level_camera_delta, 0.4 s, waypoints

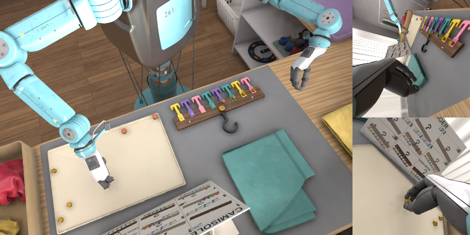R -276 827 237, 0 100 0, 38 0 -92, 8, tips 15 35 124, 24 57 126, 6 59 125. L 422 734 539, 18 86 -48, 86 11 51, 10, tips 15 -34 124, 21 -59 125, 4 -59 125. Base. Camera 880, -4 87 49, 100 5 0

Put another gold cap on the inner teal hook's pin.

R617491589500507500492t501508498i499496499m500496498 L500500500500500500501t500500500i500500500m500500500
